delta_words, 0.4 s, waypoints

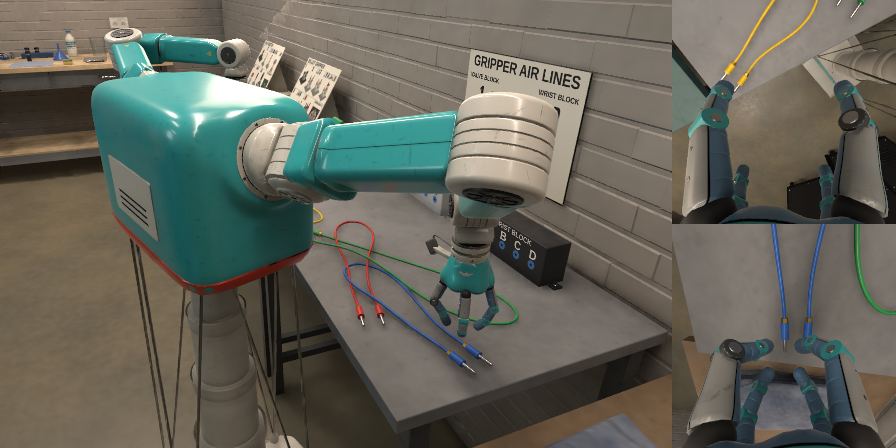R 218 523 696, 2 100 -3, 97 -3 -24, 36, tips 0 -24 123, 25 0 123, 0 25 123, -25 0 123. L -261 387 1348, 0 100 0, 64 0 -76, 126, tips 0 73 123, 73 0 123, 0 -73 123, -73 0 123. Base. Camera 614, 0 44 90, 100 0 0

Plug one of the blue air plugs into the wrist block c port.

R left 8 down 72 away 18 ccw 1 close 1t500499500i500500500m500500500r500500500 L right 0 B500500500
